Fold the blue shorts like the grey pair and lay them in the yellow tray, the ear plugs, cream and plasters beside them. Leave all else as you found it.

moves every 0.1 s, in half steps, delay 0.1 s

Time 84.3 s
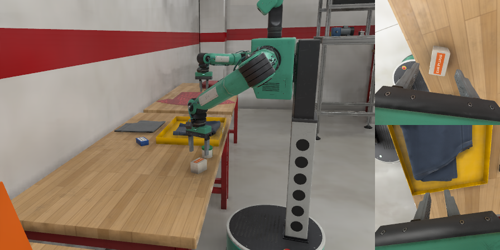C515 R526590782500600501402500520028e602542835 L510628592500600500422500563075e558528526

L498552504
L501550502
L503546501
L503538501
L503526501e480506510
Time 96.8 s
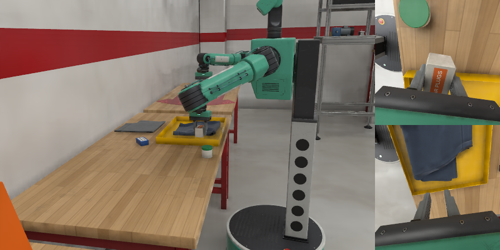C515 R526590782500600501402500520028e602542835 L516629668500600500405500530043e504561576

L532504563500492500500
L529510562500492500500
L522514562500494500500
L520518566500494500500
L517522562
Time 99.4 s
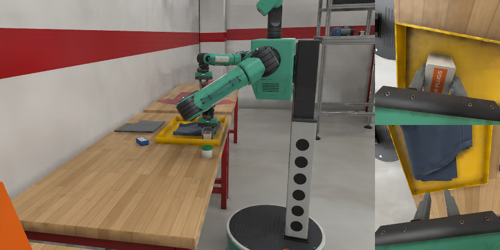C515 R526590782500600500402500520028e602542835 L527646696500600500402500520043e501579608

L505510497
L501498497
hold
hold
hold
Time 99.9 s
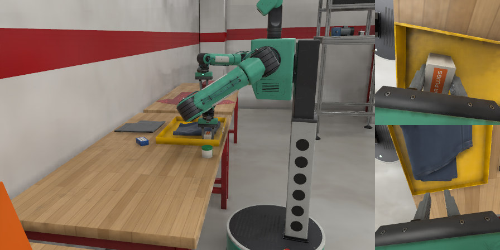C515 R526590782500600500402500520028e602542835 L527647696500600500402500520043e502579608

hold
hold
L502500499500500500533
hold
hold
L501498497
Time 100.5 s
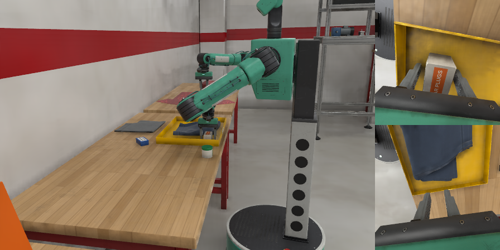C515 R526590782500600500402500520028e602542835 L527647696500600500402500520066e502579608

hold
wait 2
L502480499
L503458498
L504434500
L504418495502502499500
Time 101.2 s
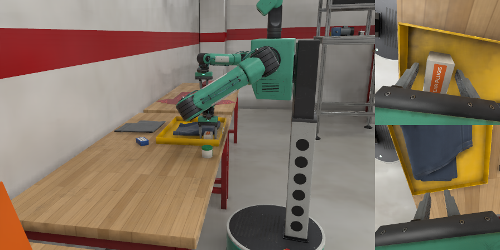C515 R526590782500600500402500520028e602542835 L527643696500600500402500520076e501578608

L502422473
L501436445500500500500
L497454424
L496468413
L492484408
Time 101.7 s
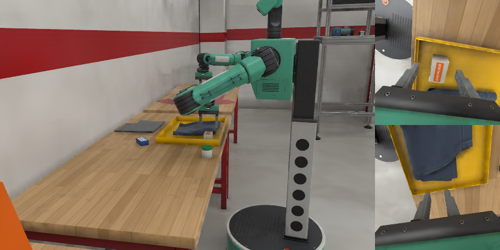C515 R526590782500600500402500520028e602542835 L527625686500600500402500521076e499569598

L491494406e526466401
L492498408
L491498409
L490496408
L489496406
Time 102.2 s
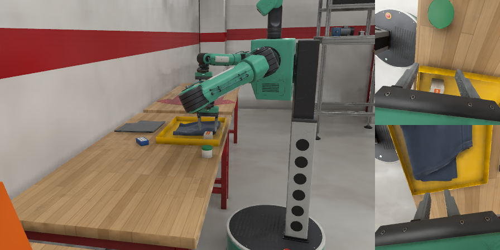C515 R526590782500600500402500520028e602543835 L525623664500600501402500521076e507560571

L489506410
L492518418
L495524435
L498522454
L497512476
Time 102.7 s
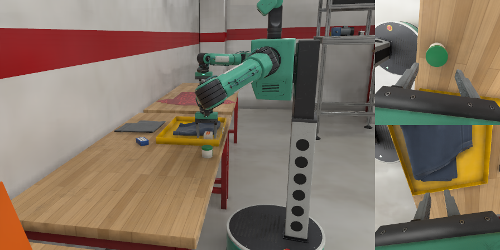C515 R526590782500600501402500520028e602543835 L522626639500600500402500521076e523551548

hold
L503498501
hold
hold
hold
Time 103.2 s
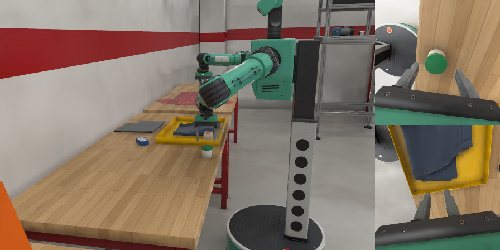C515 R526590782500600501402500520028e602543835 L521627636500600500402500521076e525550546

L503500501
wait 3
L506508501
L507520503
L507530503
L507538503e490514514
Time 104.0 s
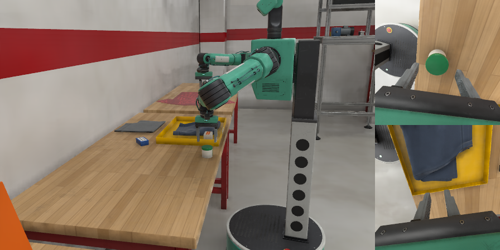C515 R526590782500600501402500520028e602543835 L522629637500600500402500521076e525552547

L506544501e491516512
L504544500e496518512
L506544501
L506542501
L503534501
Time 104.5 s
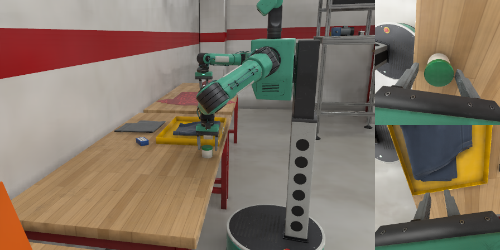C515 R526590782500600501402500520028e602543835 L523640637500600500402500521076e523556549

L501524502
L501512502
hold
hold
L502498499500500500460
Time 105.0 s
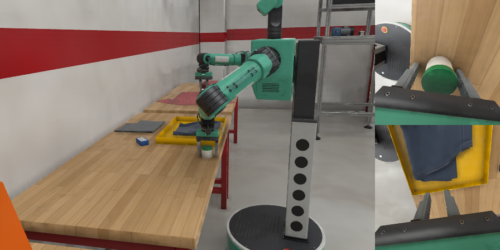C515 R526590782500600501402500520028e602543835 L523648638500600500402500521076e523559551

L502498499500500500460
L502498499498500501460
L502498499498500501460
L502498499500500500490
L502498499500500500490
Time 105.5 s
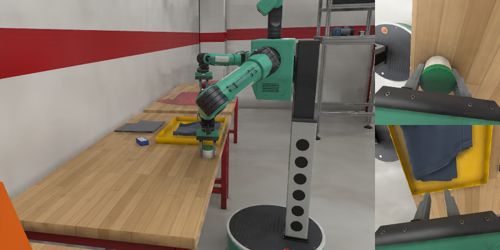C515 R526590782500600501402500520028e602543835 L523647638500600499402500521055e523559551

L503498501500500500490
L503498501
hold
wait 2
L501484502
L499468506
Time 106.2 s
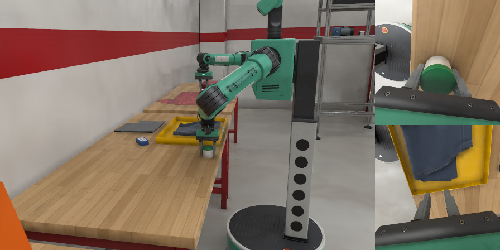C515 R526590782500600501402500520028e602543835 L523647638500600500402500521055e523559551

L495454510
L489446516501498502500
L481452530
L473464543500500500500
L468470551
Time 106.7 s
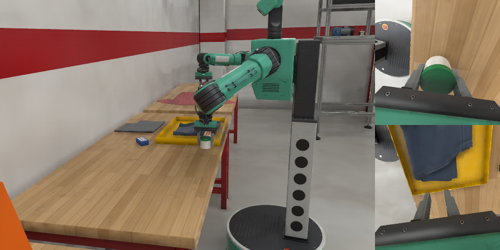C515 R526590782500600501402500520028e602543835 L519635643499600500402499520055e520557552

L467474553
L469482557
L473492559e460510558
L471496560e461510559
L471496560e466512559
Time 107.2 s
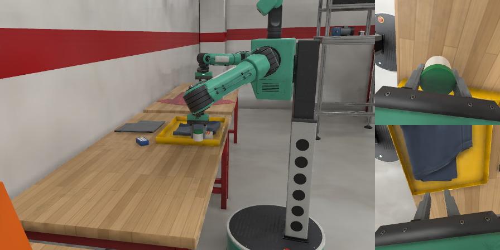C515 R526590782500600501402500520028e602542835 L511631659500600500402500520055e510559566

L471496560e469512559
L471494560
L472494562
L474492564
L475496562
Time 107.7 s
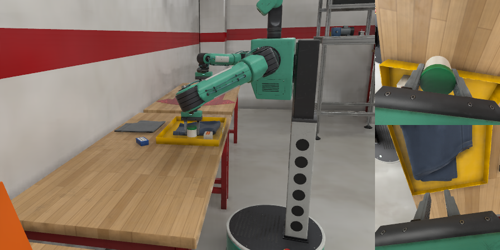C515 R526590782500600501402500520028e602542835 L503631674500600500402500520055e502562582

L479500560
L489506561
L501512563
L507514564
L508514559
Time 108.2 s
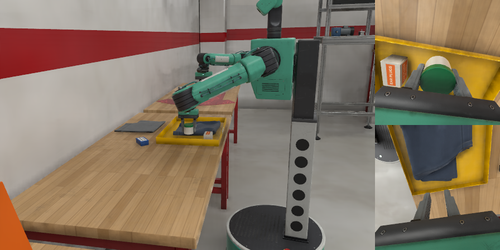C515 R526590782500600501402500520028e602542835 L499632693500600500402500520055e497566599

L508528542
L507546526e503520531
L506546513
L505534504
L504516500
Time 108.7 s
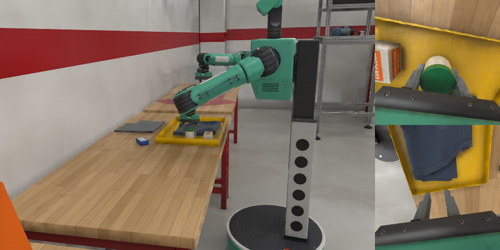C515 R526590782500600500402500520028e602542835 L501642702500600500402500520055e497571610

hold
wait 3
L501498497
L500498496
hold
hold
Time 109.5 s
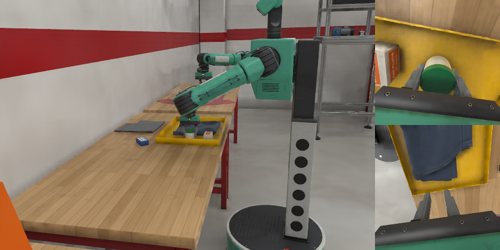C515 R526590782500600500402500520028e602542835 L501644702500600500402500520054e498572610

hold
L502500499
L502504499
L502508499
L503508498
L505508497
L505508497
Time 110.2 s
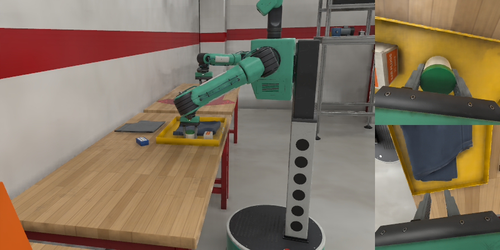C515 R526590782500600500402500520028e602542835 L501645702500600500402500520054e498573610

L502508496
L502498499
hold
hold
L501498497
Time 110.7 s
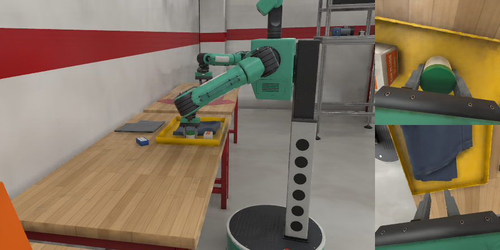C515 R526590782500600500402500520028e602542835 L501647702500600500402500520054e498574610

hold
hold
L501498497500500500523
hold
hold
hold
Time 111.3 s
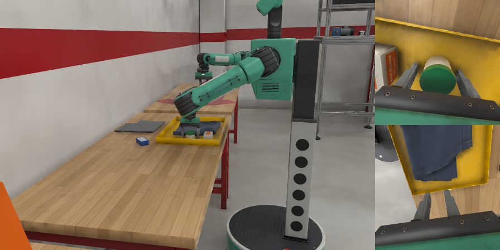C515 R526590782500600500402500520028e602542835 L501647702500600500402500520077e498574610

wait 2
L502482499
L500462500
L500438500500502500500
L499424498500500500500
L479430497500494500500
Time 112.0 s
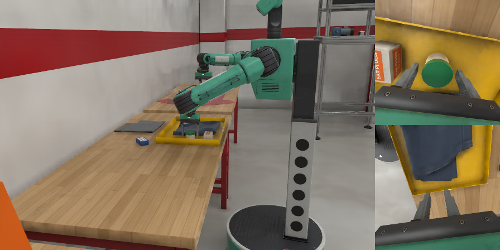C515 R526590782500600500402500520028e602542835 L501639702500600500402500521077e497571610

L455444492500486500500
L438462487500482500500
L428476483502478499500
L421492483500476500500
L419504487500476500500e495490503
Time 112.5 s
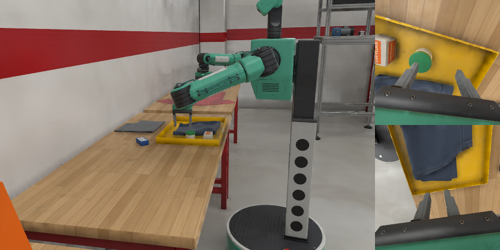C515 R526590782500600500402500520028e602542835 L490626700500600500401500510077e495564607

L421508490500476500500
L422504492500476500500
L422504492501476502500
L421504490501476502500
L424506488501476502500
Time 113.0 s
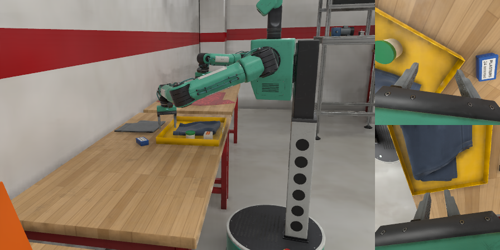C515 R526590782500600500402500520028e602543835 L466628698501600500401501485077e494563609

L423506489501476502500
L421506495498476501500
L421508497498476501500e494492551
L422516496501478502500e496494554
L426524492501482502500
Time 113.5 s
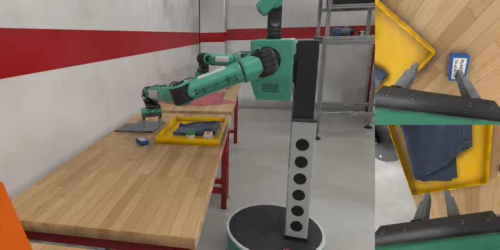C515 R526590782500600501402500520028e602543835 L446630696501600500406501465077e493562617

L444528490501486502500
L464524492499490503500
L482512494
L496502498
hold
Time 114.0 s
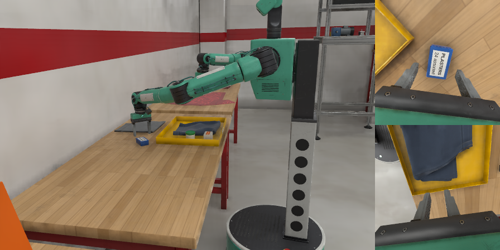C515 R526590782500600500402500520028e602542835 L431636695500600500412500452077e493563627

hold
hold
L502502499
L503508498500498500500
L503510498
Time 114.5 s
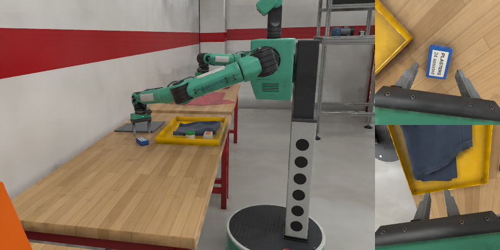C515 R526590782500600500402500520028e602542835 L431637695500600500412500453077e493563627

L501508497
L501508497
L501510497
L501510497
L501508497
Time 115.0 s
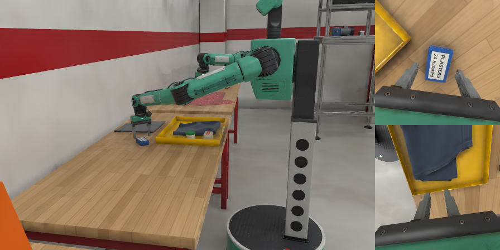C515 R526590782500600500402500520028e602542835 L430640695500600500412500452077e494564629

L502508496
L502510496
L501510497
L502508499
L502508499
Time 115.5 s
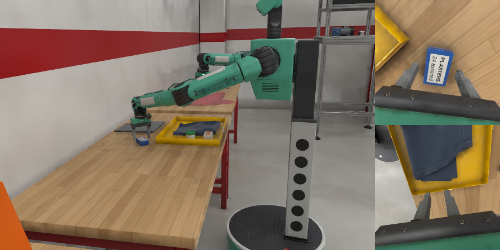C515 R526590782500600500402500520028e602542835 L430643694500600500412500452077e495566630

L501508497
L501510497
L502510496
L502510496
L502508496
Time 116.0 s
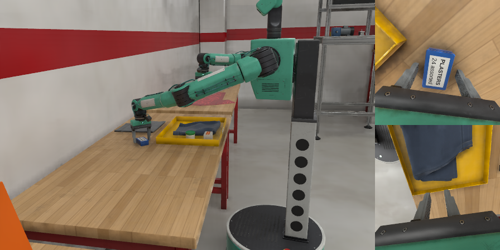C515 R526590782500600500402500520028e602542835 L430646694500600500412500452077e495567631

L503508498
L503504501
L503500501
hold
hold
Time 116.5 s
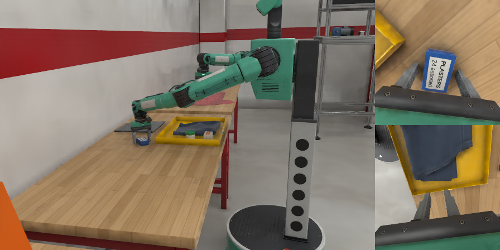C515 R526590782500600500402500520028e602542835 L430648694500600500412500452077e496568632

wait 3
L503498498
hold
hold
L502498496500498500460
L502498496500498500460
L503498498500500500460
L502496499502502499460
L502496499502500499490
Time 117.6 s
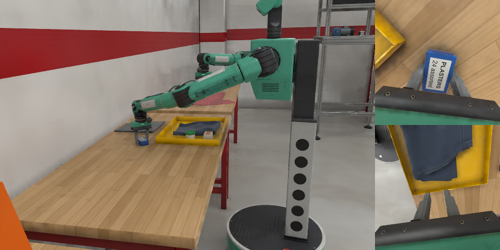C515 R526590782500600500402500520028e602542835 L430648694500600500413500451051e496568632

L503498498500500500490
L503498498501500502490
hold
L501498497500500500500
hold
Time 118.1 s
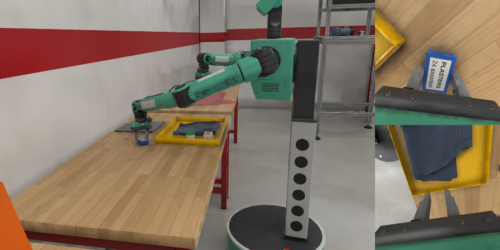C515 R526590782500600500402500520028e602542835 L430648694500600500413500451051e496568631

hold
L503480498
L504462500
L506444499500504500500
L512436500500508500500e488470481
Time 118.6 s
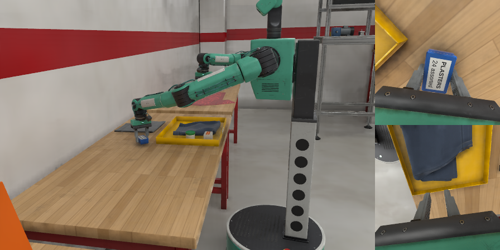C515 R526590782500600500402500520028e602542835 L430645694500600500413500452051e495567630

L529440508500516500500e488472477
L548452513500524500500
L562468516500528500500
L567480517499528498500
L570494513499528498500
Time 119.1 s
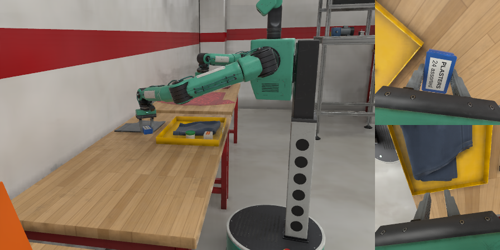C515 R526590782500600500402500520028e602543835 L439631697499600500406499467051e493561621

L570498513500530500500
L570498513502530499500
L572498517501528497500
L573500516499528498500e502502499
L573502516500528500500e502500499
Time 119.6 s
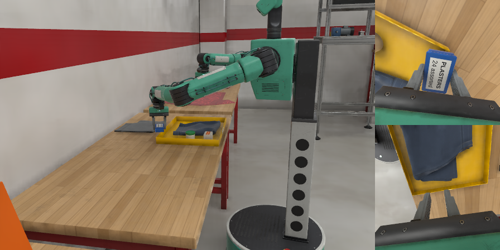C515 R526590782500600500402500520028e602543835 L458630702500600500400500494051e493563616

L568510514500528500500
L560524512500526500500
L539542509500520500500
L522556505502514499500
L511554503
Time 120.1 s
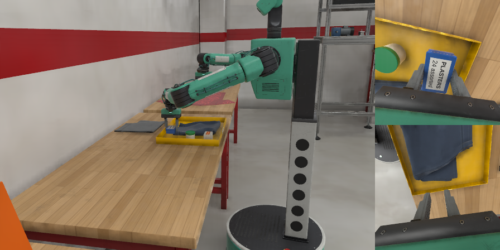C515 R526590782500600500402500520028e602542835 L474634706499600500401499517051e495566616

L504538500
L502518499
L501504497
L501498497
hold
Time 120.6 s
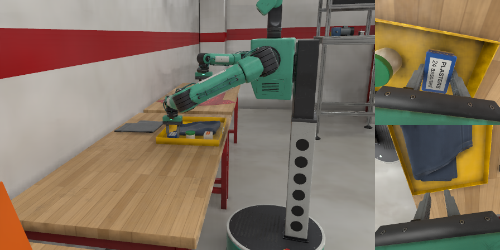C515 R526590782500600500402500520028e602542835 L475645706500600500402500521051e496570617

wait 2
L502500499
L500504500498500501500
L501508502
L501508502
L503508501
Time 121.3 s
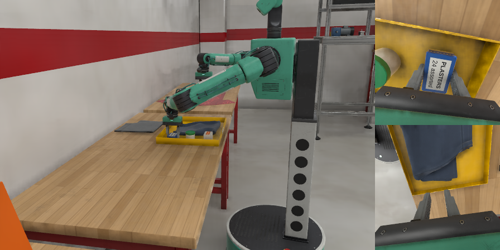C515 R526590782500600500402500520028e602542835 L475646707500600499402500521051e497571618

L501508502
L501506502
L502498496
hold
hold
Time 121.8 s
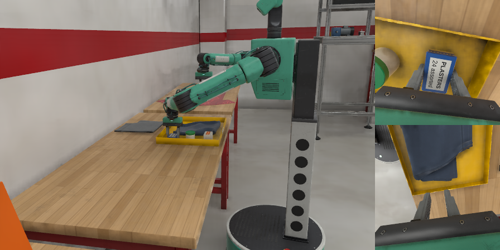C515 R526590782500600500402500520028e602542835 L475647707500600500402500521051e497572619

hold
hold
hold
L501498497500500500521
hold
hold
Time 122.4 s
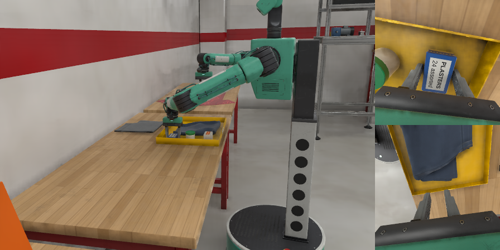C515 R526590782500600500402500520028e602542835 L475647707500600500402500521061e497572619

L502498499
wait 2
L501494497
L499474498
L500452500
L500442500
